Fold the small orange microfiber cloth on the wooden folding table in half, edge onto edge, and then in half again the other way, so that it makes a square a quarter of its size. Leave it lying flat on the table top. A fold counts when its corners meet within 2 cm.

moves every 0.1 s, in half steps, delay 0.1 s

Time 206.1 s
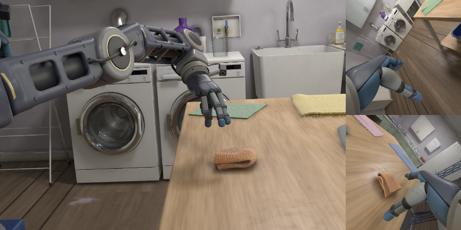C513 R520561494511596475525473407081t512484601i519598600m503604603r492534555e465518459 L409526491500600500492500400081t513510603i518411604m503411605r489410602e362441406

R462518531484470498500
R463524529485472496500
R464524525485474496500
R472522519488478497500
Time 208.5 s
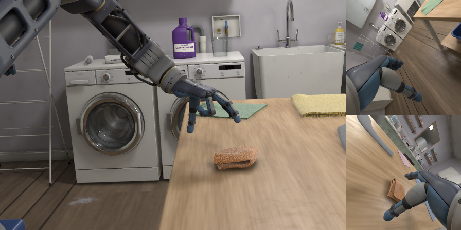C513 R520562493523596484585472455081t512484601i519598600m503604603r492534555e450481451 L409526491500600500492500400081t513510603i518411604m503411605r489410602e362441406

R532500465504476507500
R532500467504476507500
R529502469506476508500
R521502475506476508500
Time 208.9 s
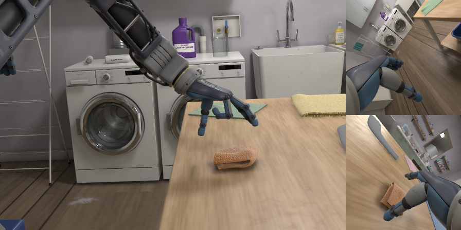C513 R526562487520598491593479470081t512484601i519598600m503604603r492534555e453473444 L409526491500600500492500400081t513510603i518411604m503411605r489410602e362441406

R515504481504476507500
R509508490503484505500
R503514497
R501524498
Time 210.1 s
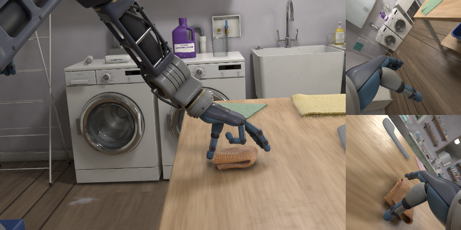C513 R530575483515599497598484485081t512484601i519598600m503604603r492534555e457476444 L409526491500600500492500400081t513510603i518411604m503411605r489410602e362441406

hold
hold
Rt501509503i499491504m500490503
Rt502512504i499489505m500488504
Rt502510503m500489503
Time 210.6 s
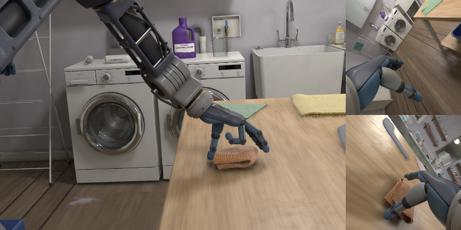C513 R530575483515599497598484485081t512488602i518593603m503599604r492534555e457476444 L409526491500600500492500400081t513510603i518411604m503411605r489410602e362441407

Rm500493500
Rm500495499
Rm500495499
Rm500496500
hold
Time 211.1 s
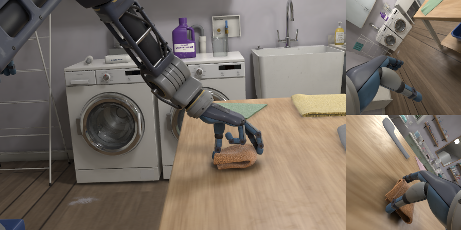C513 R530575483515599497598484485079t514495605i518587605m503586605r492534555e457476444 L409526491500600500492500400081t513510603i518411604m503411605r489410602e362441407

hold
R501500498501500504500
R501500498502500509500
R502500499503500511500
R500502500501500511500
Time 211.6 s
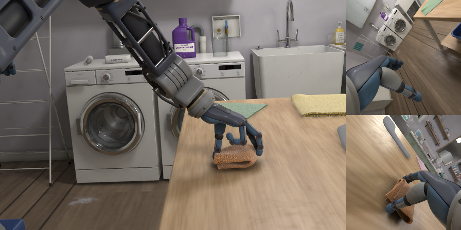C513 R530575483512599498598487485078t514496605i518587605m503585606r492534555e458475443 L409526491500600500492500400081t513510603i518411604m503411605r489410602e362441407

R501502498501500511500
R501502498501500511500
R501502498502500509500
R501502496502500509500
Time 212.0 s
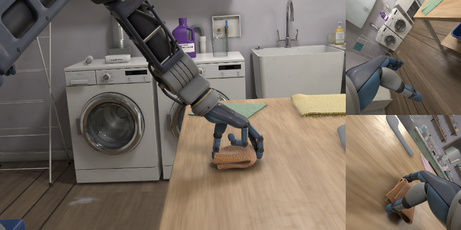C513 R530576484504600499599495485078t514495605i518587605m503585606r492534555e462475440 L409526491500600500492500400081t513510603i518411604m503411605r489410602e362441407

hold
R501498498501500502500
hold
hold
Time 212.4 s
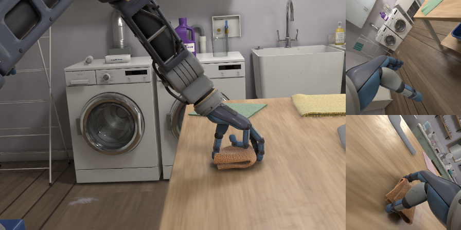C513 R530576483500600500599500485078t514495605i518587605m503585606r492534555e465475439 L409526491500600500492500400081t513510603i518411604m503411605r489410602e362441407

hold
Rt498489497i501510496m500513498
Rm500514497
Rt499491497i501509496m500512497
Ri501507496m500508498
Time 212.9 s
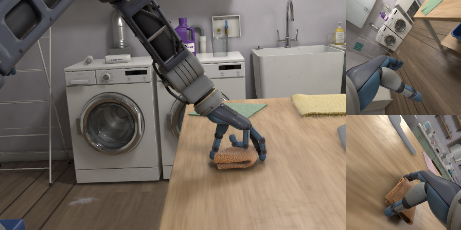C513 R530576484500600500599500485081t512488603i518594602m503595604r492534555e465475439 L409526491500600500492500400081t513510603i518411604m503411605r489410602e362441407

hold
Rm500504500
hold
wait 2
R501474498
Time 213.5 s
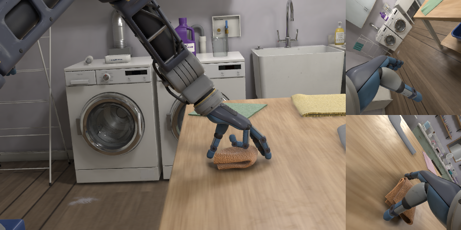C513 R530576484500600500599500485081t512484601i519598600m503604603r492534555e465475439 L409526491500600500492500400081t513510603i518411604m503411605r489410602e362441407

R501452498
R499448498
R498458499498502499500
R493468504497510495500
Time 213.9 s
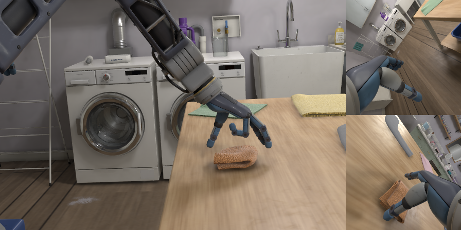C513 R530569483500600500599500484081t512484601i519598600m503604603r492534555e464471436 L409526491500600500492500400081t513510603i518411604m503411605r489410602e362441407

R487478509494520490500
R479484517491526487500
R473486524491528487500
R467488528492526485500
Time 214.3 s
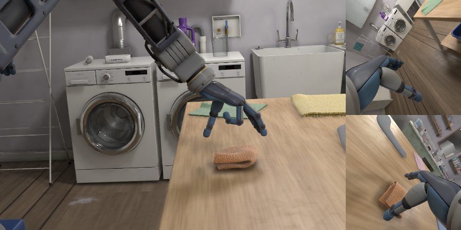C513 R528564486506600495596493473081t512484601i519598600m503604603r492534555e461472439 L409526491500600500492500400081t513510603i518411604m503411605r489410602e362441407

R465490530492526485500
R465492530491526487500
R465496528491526487500
R468500526492526485500
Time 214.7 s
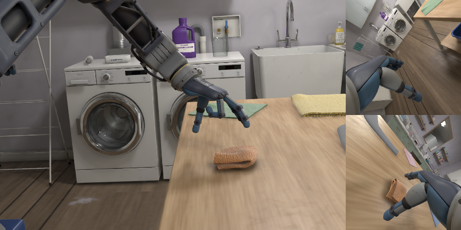C513 R521562492514598487587482455081t512484601i519598600m503604603r492534555e455479447 L409526491500600500492500400081t513510603i518411604m503411605r489410602e362441406

R471502523492528485500
R473506522493526488500
R473510524493526488500
R475514522492526485500
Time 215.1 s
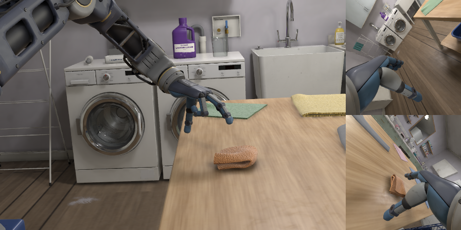C513 R515563497520595478575471440081t512484601i519598600m503604603r492534555e452490456 L409526491500600500492500400081t513510603i518411604m503411605r489410602e362441406

R475518522492526485500
R478518519493524488500
R479518517494522490500
R485514510496514493500
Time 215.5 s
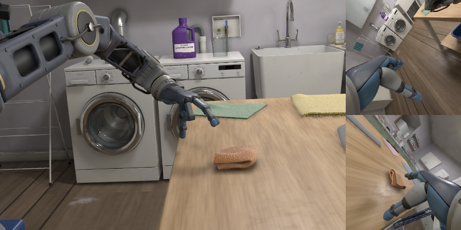C513 R510567502524592468559460430081t512484601i519598600m503604603r492534555e451508463 L409526491500600500492500400081t513510603i518411604m503411605r489410602e362441406

R491508504497508495500
hold
R500498500
hold
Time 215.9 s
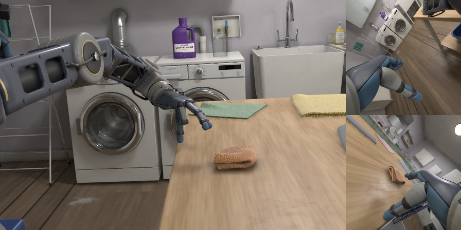C513 R508569504525590464552456426081t512484601i519598600m503604603r492534555e452520465 L409526491500600500492500400081t513510603i518411604m503411605r489410602e362441406

hold
hold
R512498472
R525498447e501418488
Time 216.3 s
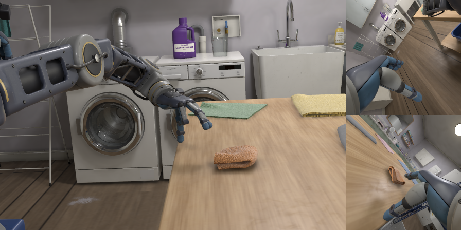C513 R508569504525590464552456427081t512484601i519598600m503604603r492534555e452521465 L409526491500600500492500400081t513510603i518411604m503411605r489410602e362441406

R532496434e500418484
R533498432
R531496432
R529496439
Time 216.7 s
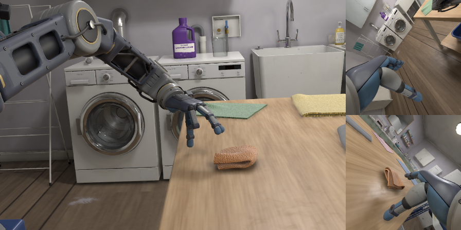C513 R515569492525590464552456427081t512484601i519598600m503604603r492534555e452504461 L409526491500600500492500400081t513510603i518411604m503411605r489410602e362441406

R526498449
R521498460
R517500469
R514504479
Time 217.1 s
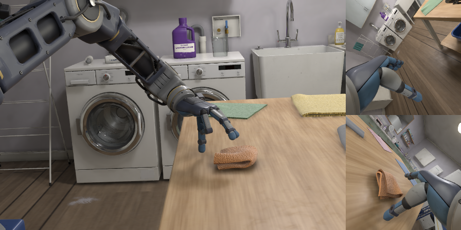C513 R520569481525590464552456427081t512484601i519598600m503604603r492534555e454496457 L409526491500600500492500400081t513510603i518411604m503411605r489410602e362441406

R511510484
R508512488
R507510489
R508504492
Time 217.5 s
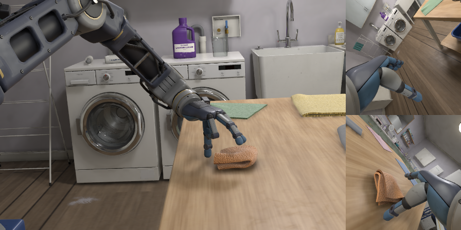C513 R523571477525590464552456427081t512484601i519598600m503604603r492534555e456495457 L409526491500600500492500400081t513510603i518411604m503411605r489410602e362441406

R508500492
R510498492
R510496492
R512496493
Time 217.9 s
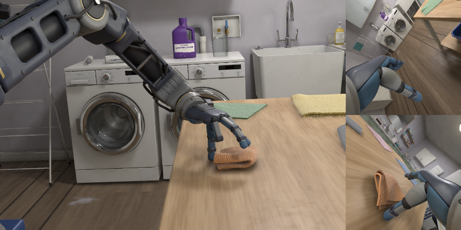C513 R525572476525590464552456427081t512484601i519598600m503604603r492534555e457496456 L409526491500600500492500400081t513510603i518411604m503411605r489410602e362441406

R512498493
R512498495
R509498496
hold
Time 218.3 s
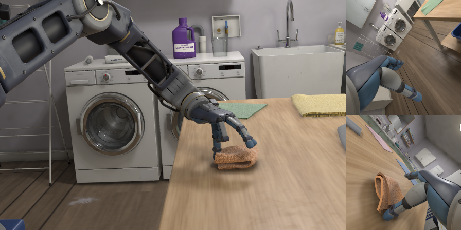C513 R527572475525590464552456427081t512484601i519598600m503604603r492534555e459496456 L409526491500600500492500400081t513510603i518411604m503411605r489410602e362441406

R503498497
R501498498
hold
hold
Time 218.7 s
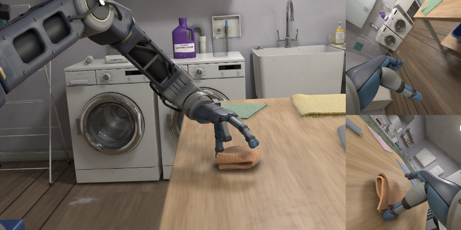C513 R528572475525590464552456427081t512484601i519598600m503604603r492534555e459496456 L409526491500600500492500400081t513510603i518411604m503411605r489410602e362441406

R489494511
R477490525
R469488545
R466488563500498500500
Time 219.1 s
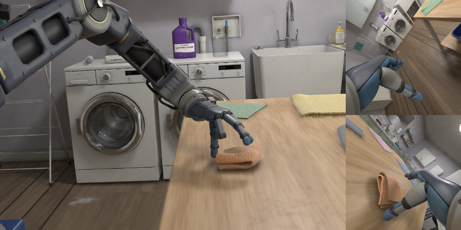C513 R525571479525590464552456427081t512484601i519598600m503604603r492534555e458497456 L409526491500600500492500400081t513510603i518411604m503411605r489410602e362441406

R467490574
R470490573500498500500
R472494563500498500500
R476498551500498500500
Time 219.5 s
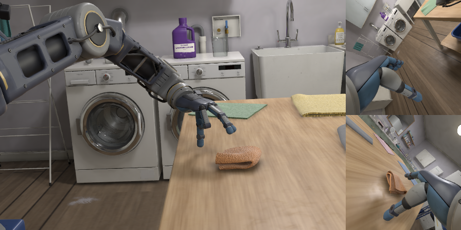C513 R519569494526590465553456427081t512484601i519598600m503604603r492534555e456507461 L409526491500600500492500400081t513510603i518411604m503411605r489410602e362441406

R478502542500498500500
R482504536
R485506531500498500500
R487508517e508610494
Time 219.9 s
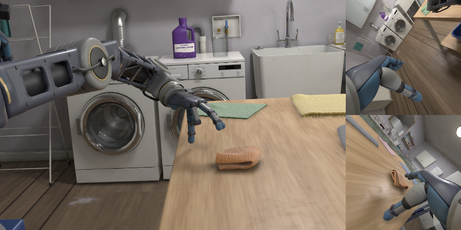C513 R515569504526590465554456428081t512484601i519598600m503604603r492534555e455522464 L409526491500600500492500400081t513510603i518411604m503411605r489410602e362441406

R490506506500498500500
R494500500
Re495478503
Re493470502
